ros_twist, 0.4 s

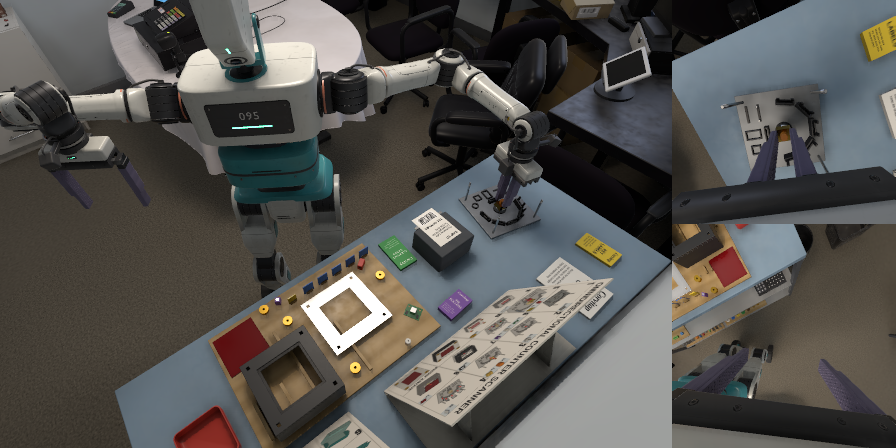R 330 -304 306, 0 0 -100, -1 -100 0, 128. L 163 675 55, 0 0 -100, 93 36 0, 22. Base. Camera 929 248 930, -62 -6 -78, 0 100 -7

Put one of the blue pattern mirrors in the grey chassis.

right_twist: {linear: {x: 0.000, y: 0.000, z: 0.000}, angular: {x: 0.00, y: 0.00, z: 0.00}}
right_gripper: {position: 0.128}
left_twist: {linear: {x: 0.022, y: -0.047, z: 0.078}, angular: {x: 0.00, y: 0.00, z: 0.04}}
left_gripper: {position: 0.022}
cmd_vel: {linear: {x: 0.000, y: 0.000}, angular: {z: 0.000}}
